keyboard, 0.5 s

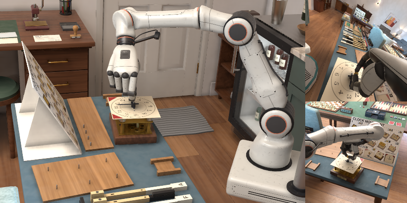R -21 777 1558, 10 99 -7, -6 -6 -100, 1, tips 25 49 154, 26 80 157, 10 64 89, -14 60 80, -31 60 73. Base. Camera 913, 3 45 89, 100 -7 0

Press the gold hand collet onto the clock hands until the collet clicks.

> d3 f4 w4 x1
